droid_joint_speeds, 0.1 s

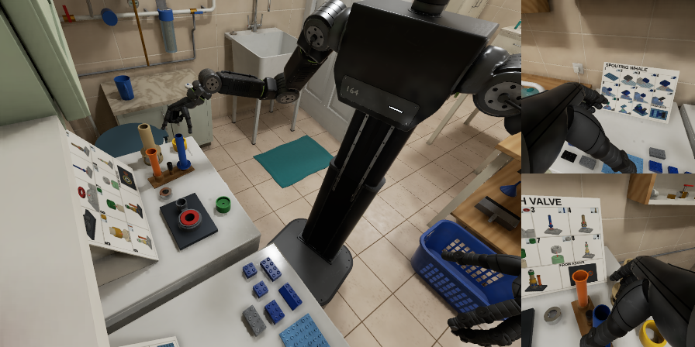R joints -21 25 41 108 41 -56 39, 390 -516 1046, 47 33 -82, 57 -82 0, 59, tips 12 -10 103, 12 86 105, 5 37 62, -8 34 55, -18 33 50. L joints -6 70 14 131 66 -58 71, 463 280 1257, 21 -61 -77, -94 -34 1, 81, tips 13 10 103, 18 -89 104, 3 -90 105, -11 -90 102, -24 -88 86. Torso joints 938. Base. Camera 750 148 1581, -56 -42 -71, -67 74 9

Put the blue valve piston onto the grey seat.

[-0.01, -0.10, -0.09, -0.20, -0.01, 0.25, -0.15, 0.40, -0.001, 0.111, 0.020, 0.000, -0.077, 0.022, 0.000, 0.000, 0.000, 0.000, 0.000, 0.000, 0.000, 0.000, 0.000, 0.00, 0.00, 0.00, 0.00, 0.00, 0.00, 0.00, 0.00, 0.000, 0.000, 0.000, 0.000, 0.000, 0.000, 0.000, 0.000, 0.000, 0.000, 0.000, 0.000, 0.000, 0.000, 0.000, 0.000, 0.000, 0.000, 0.00]
